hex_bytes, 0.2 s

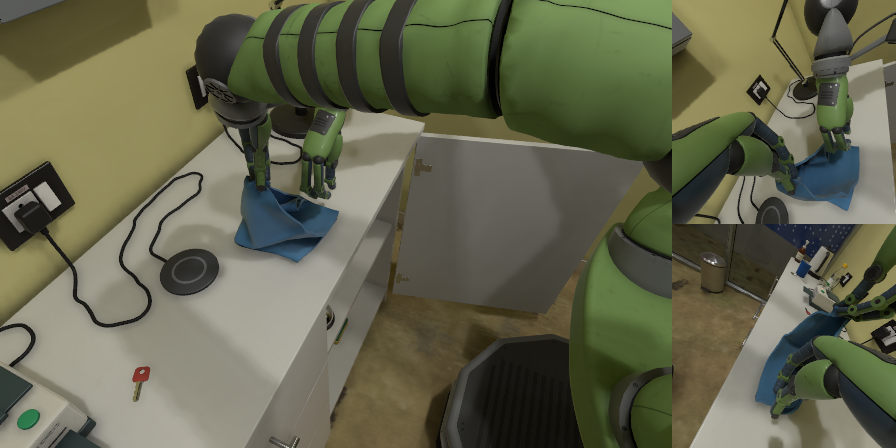R -16 510 597, 4 100 6, -56 7 -82, 12, tips 15 28 146, 23 55 143, 6 55 143. L -116 398 490, -1 100 -1, 32 -1 -95, 0, tips 13 -29 146, 24 -41 143, 7 -46 144. Camera 1379, 0 72 70, 100 0 0

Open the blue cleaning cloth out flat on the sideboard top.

7B07767857EE83A817D8D8017DA8027FF81C7FE8018218028368C365085A800689FFF800800800800800800800800800
